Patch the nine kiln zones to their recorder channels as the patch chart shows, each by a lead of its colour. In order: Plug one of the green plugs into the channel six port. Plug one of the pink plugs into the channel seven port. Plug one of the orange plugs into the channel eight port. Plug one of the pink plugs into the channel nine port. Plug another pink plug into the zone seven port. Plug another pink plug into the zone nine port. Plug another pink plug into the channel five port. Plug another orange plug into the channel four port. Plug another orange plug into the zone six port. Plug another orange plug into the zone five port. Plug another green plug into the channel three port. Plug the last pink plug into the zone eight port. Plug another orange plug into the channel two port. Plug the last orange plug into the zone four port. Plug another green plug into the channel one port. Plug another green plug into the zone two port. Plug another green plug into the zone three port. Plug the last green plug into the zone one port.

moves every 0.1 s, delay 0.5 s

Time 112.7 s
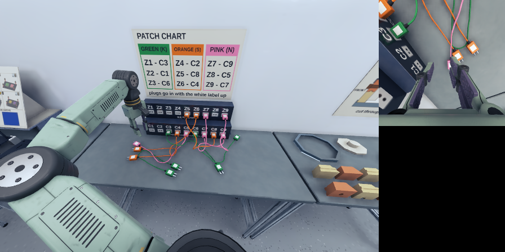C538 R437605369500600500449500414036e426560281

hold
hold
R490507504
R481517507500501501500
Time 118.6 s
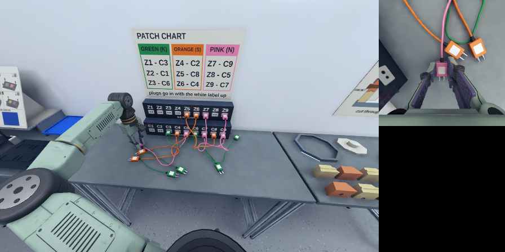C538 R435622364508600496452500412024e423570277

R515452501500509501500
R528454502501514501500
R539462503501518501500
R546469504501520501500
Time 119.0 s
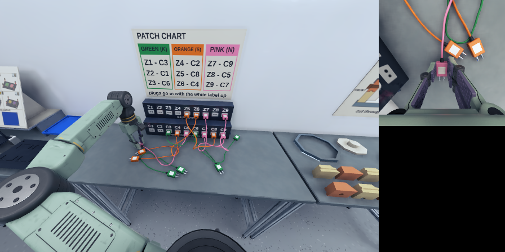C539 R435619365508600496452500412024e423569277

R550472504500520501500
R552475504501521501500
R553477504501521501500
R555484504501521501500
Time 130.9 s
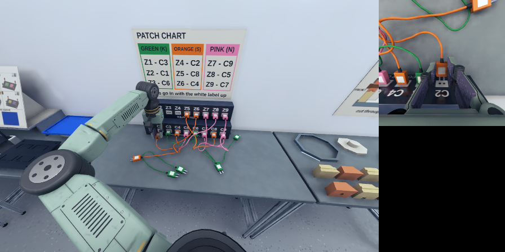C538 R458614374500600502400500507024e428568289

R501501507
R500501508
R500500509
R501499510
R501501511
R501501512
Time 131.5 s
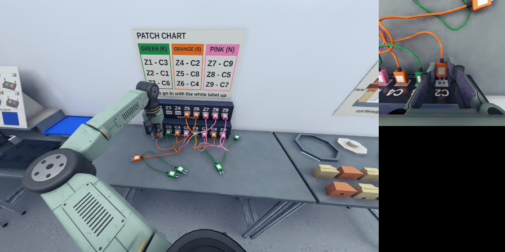C538 R458614375500600501400500507024e429568290

R501501511
R501501512
R501501509
hold
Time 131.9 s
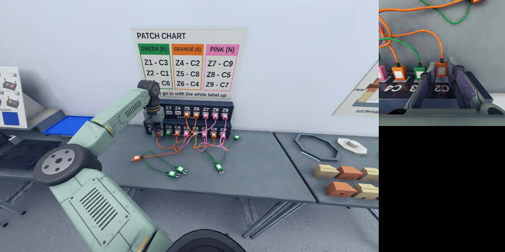C538 R458614378500600500400500507024e431568294

hold
R501502511
R501502513
hold
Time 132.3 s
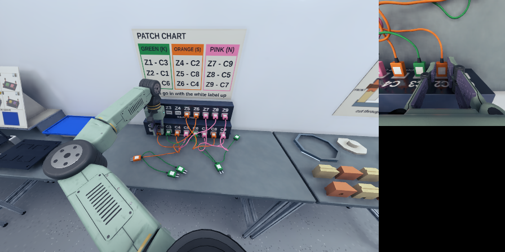C538 R458614381500600498400500507024e433568297

hold
R502501513
hold
hold
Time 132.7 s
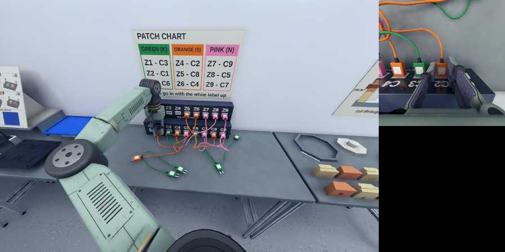C538 R458614381500600498400500507024e433568297

R501501507
R501501502504500500510
R501501501503500500508
R501501501
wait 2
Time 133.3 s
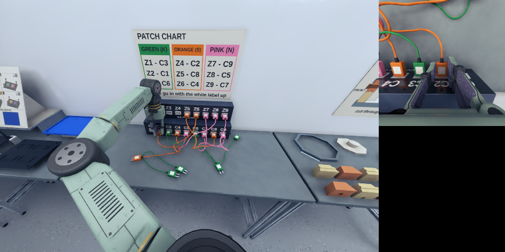C538 R458614381500600497400500507024e434568298

hold
hold
hold
hold
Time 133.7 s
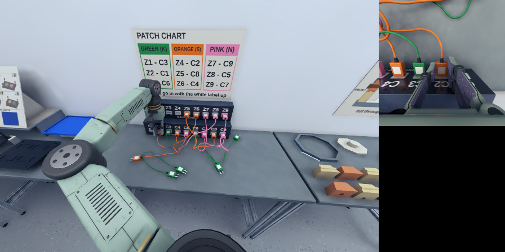C538 R458614381500600499400500507024e433568296

R500503499
R500505498
R500505498
hold
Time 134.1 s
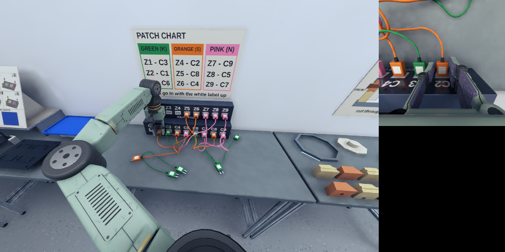C538 R458614381500600500400500507032e433568296

hold
R500500500500500500468
hold
hold
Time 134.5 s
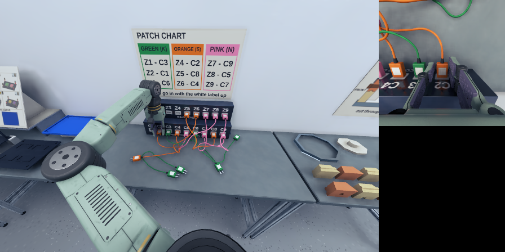C538 R458615380500600500400500507032e432568295

hold
hold
hold
hold
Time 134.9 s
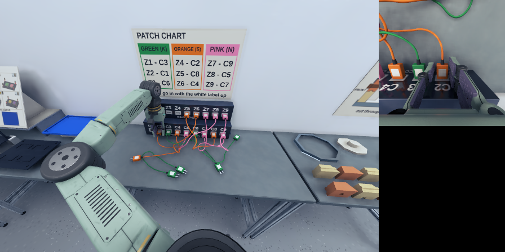C538 R458616380500600500400500507029e432569295

hold
hold
hold
R501500502
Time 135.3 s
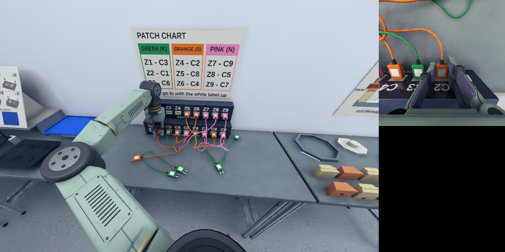C538 R458616380500600500400500507024e432569295

R501501504
R501501507
R501501510
hold
hold
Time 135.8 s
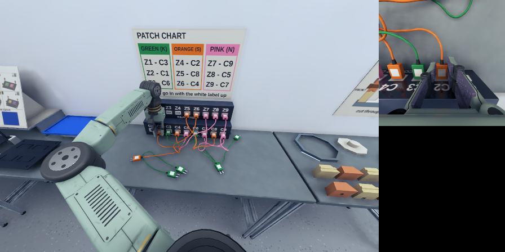C538 R458616380500600500400500507023e432569295

hold
R501502504
R500502499
R500501498
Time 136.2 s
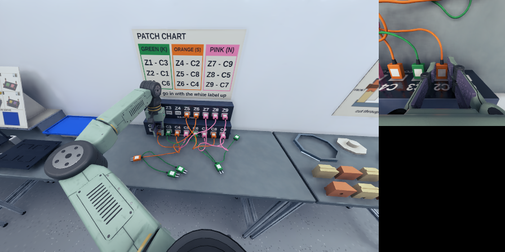C538 R458616381500600498400500507023e433569297

hold
hold
R501501500500500500512
R501501501
hold
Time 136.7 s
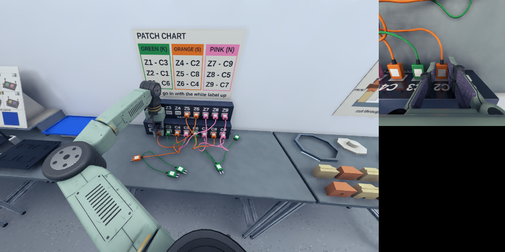C538 R458616380500600500400500507023e432569295

hold
hold
hold
hold
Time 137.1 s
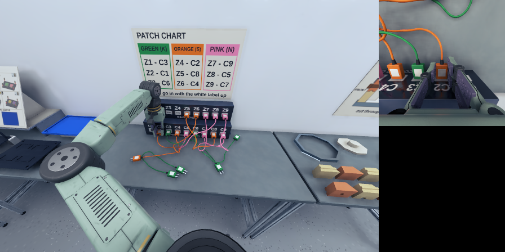C538 R458616380500600500400500507025e432569295

R499485499500497500500
R499470498500491500500
R499459497500478500500
R500457496500465500500
R497459492500458500500
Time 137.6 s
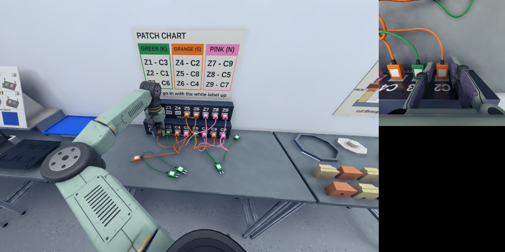C538 R458616380500600500400500507036e432569295

R493465485500455500500
R486485476500455499500
R482505470500456499500
R480518468499456499500
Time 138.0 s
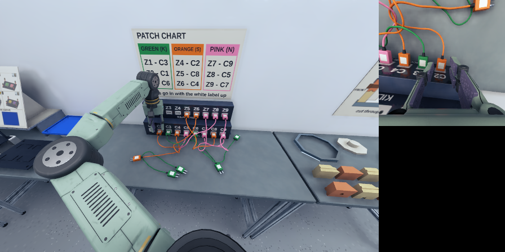C538 R458602379500600500402500478036e433561295

R481522467499456500500
R481522468499455500500
R481522468500456500500
R481521468500462499500
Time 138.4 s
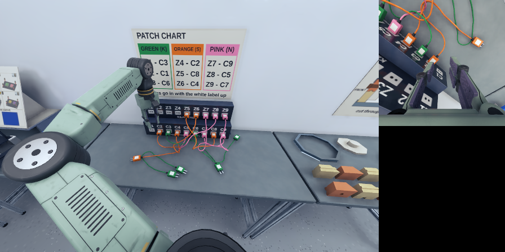C538 R453594370500600501435501424036e430555285

R482520470500470499500
R485516476499482499500
R489512482499492500500
R494506491
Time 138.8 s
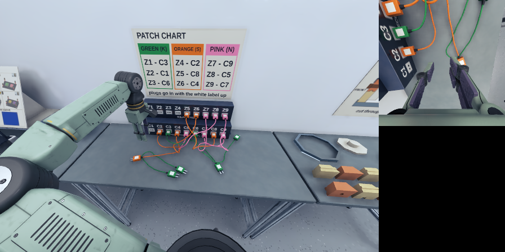C538 R445603357500600500493500400036e423556270

hold
R500500500
hold
R500502500
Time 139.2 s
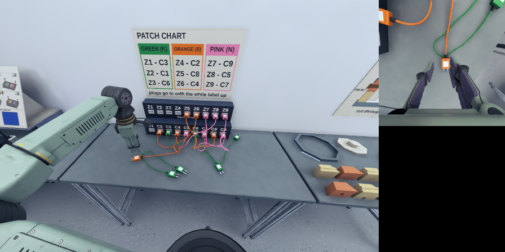C538 R440610347501600500521500402036e420558260

R500510499
R500520498500501500500
R500524498
R500523498
R500518499
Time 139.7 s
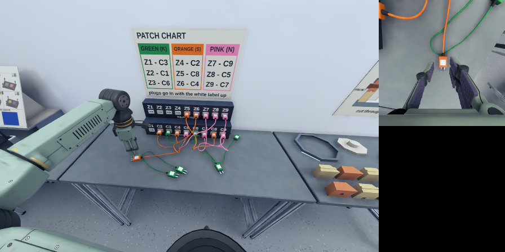C538 R439611346500600500522500402036e420559258

R500513500
R500508500
hold
hold
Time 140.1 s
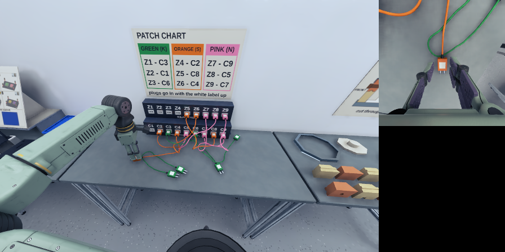C538 R439619345500600500521500402036e419563257

R500500500500500500490
R500500500500500500464
hold
hold
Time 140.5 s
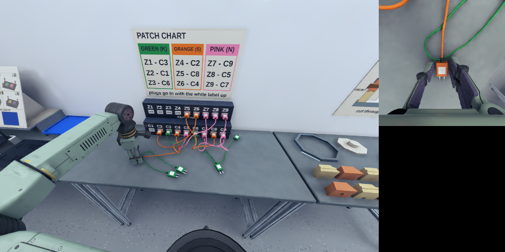C538 R439623345500600500521500402036e418565257

hold
hold
hold
hold
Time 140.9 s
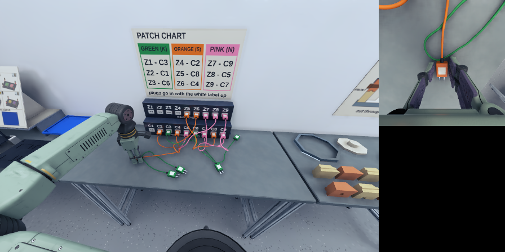C538 R439623345500600500521500402026e418565257

hold
hold
R500487500500501500500
R501472501500504500500
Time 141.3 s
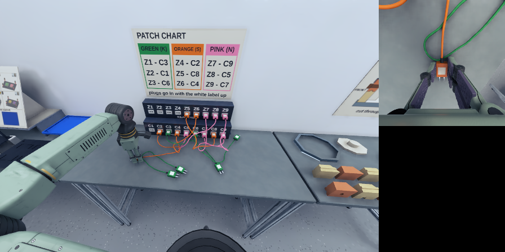C538 R439623345500600500521500402024e418565257

R505458503500515501500
R510453507500528501500
R519458513500539501500
R527466519500544501500
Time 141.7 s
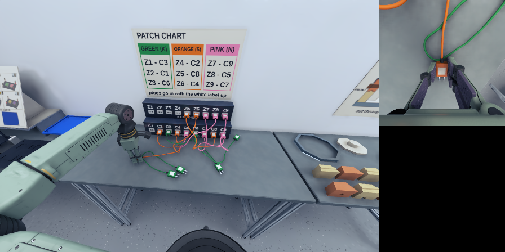C538 R439623345500600500521500402024e419564257

R532474523500546501500
R534478525500546501500
R536479526500548501500
R536479526501548500500
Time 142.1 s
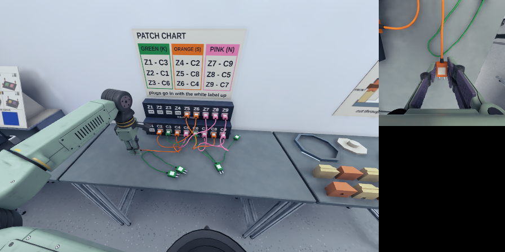C538 R441608346499600500500500400024e420558259

R536481526501547500500
R538483527501546500500
R541487529501541501500
R541492531501532500500
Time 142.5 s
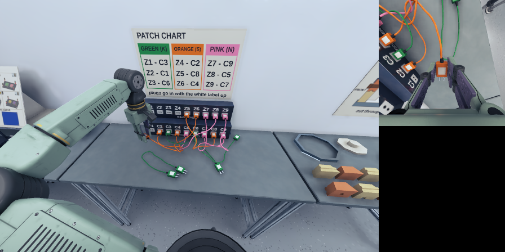C538 R455595357499600501433500426024e426555276

R535502532501520500500
R526511531
R513516524
R504514515
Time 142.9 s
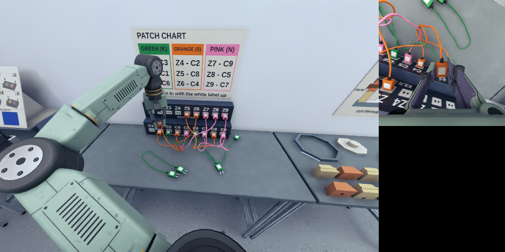C538 R470587368500600502401500484024e434555292

R500509507
hold
hold
R499500500
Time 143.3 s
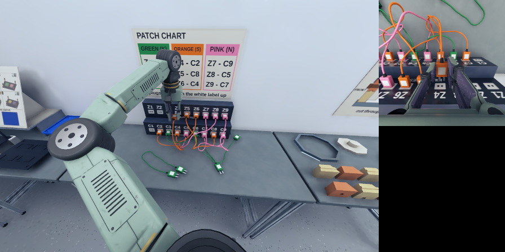C539 R483588381500600503400500508024e443556304

hold
R499500503499501500500
R499500505
R500500507
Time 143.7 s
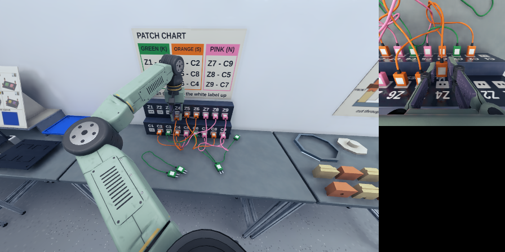C538 R484592383500600503400500508024e443557305

R500500508
R500500509
R501500510
R501500510
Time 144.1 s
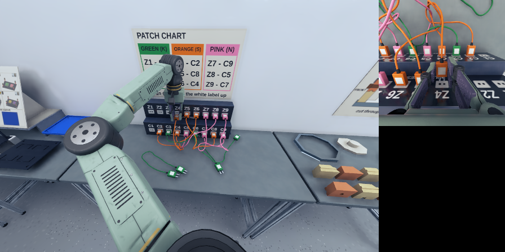C538 R483592385500600502400500508024e444557306

R501500511
R501500511
R501501512
hold
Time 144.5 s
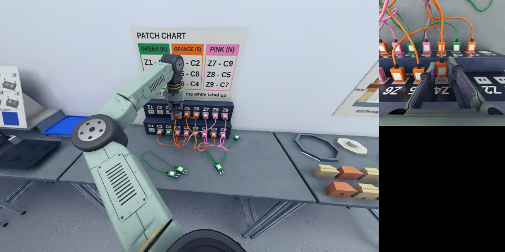C538 R484591388500600502400500509024e447557309

hold
hold
R500501503
R500501499
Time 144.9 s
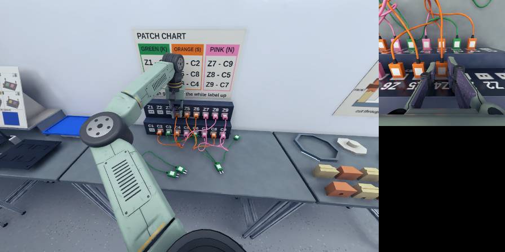C538 R484591391500600501400500509024e449557311

R500501498
hold
hold
R500500500499500500512
R500500501
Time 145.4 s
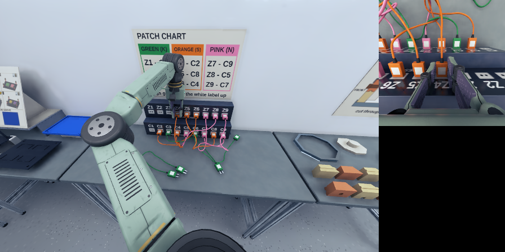C538 R484591391500600501400500508024e449557311

hold
hold
hold
hold
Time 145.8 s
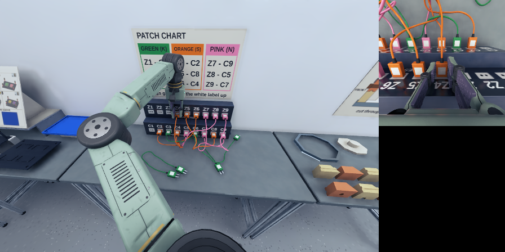C538 R484591390500600503400500508024e448557310

hold
R500488493500495500500
R500478486500487500500
R500479479500473500500
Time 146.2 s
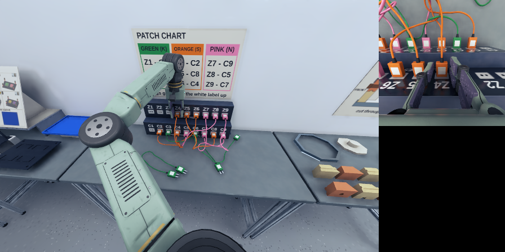C538 R484591390500600502400500508036e448557310

R501490476500462499500e489486484
R501497477500456499500
R501499478499454499500
R502500479499454499500
R502501479499454499500
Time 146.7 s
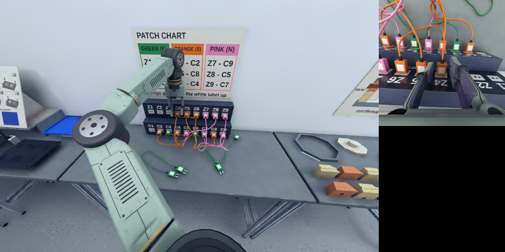C538 R484586387500600502400500495036e448554309

R502502479499455500500
R501504479499454500500
R501506480499455499500
R502507481500455499500e492495485
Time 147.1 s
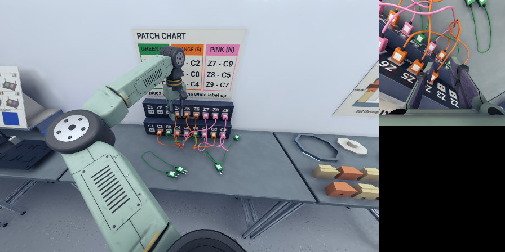C538 R485584377499600502422501437036e443549301

R502509481500454499500e491501487
R502510482500455499500e491502488
R501510482499455499500e490507490
R501510482499455499500e492503489
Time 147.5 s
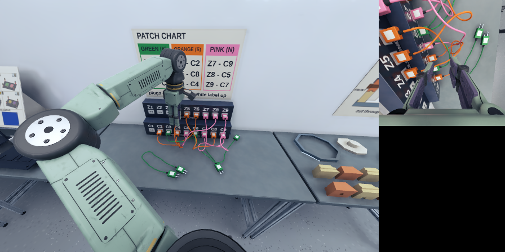C538 R485586369498600501476500403036e440545294

R501511483500455499500e491507490
R501511482500455500500e491505488
R501511482500454500500e493499486
R502510482499455499500e493503488
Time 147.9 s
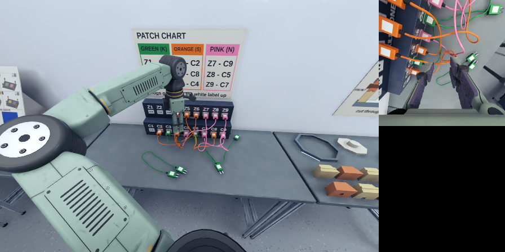C538 R486590360499600500548501412036e435545287

R502510483500455499500e493503488
R501511482500455500500e492506488
R501510482499455500500e493504489
R502511482499454499500e492508489
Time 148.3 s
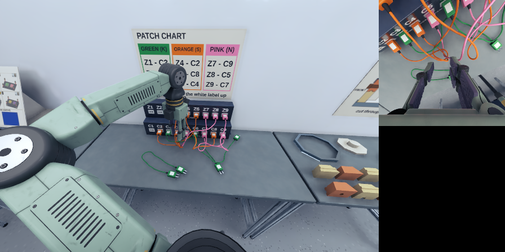C538 R487594353500600500588500452036e432546283

R502511482500455500500e493506489
R501512481500455500500e495499485
R501515479500458500500e494502485
R502518477499463500500e492508486
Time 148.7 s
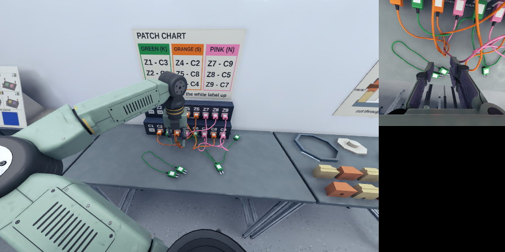C538 R487598346500600500599500515036e429547278

R502519481499477499500e493511490
R501517487500489499500e495508492
R500510494500497500500
R500504498
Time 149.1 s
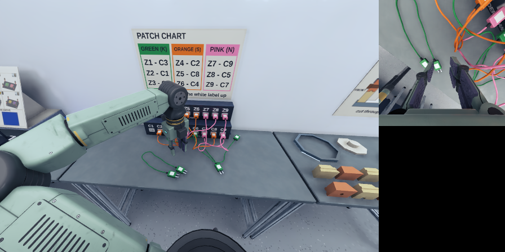C538 R488604337500600501564499577036e426549271

hold
hold
R511505495500500500497
R520511491
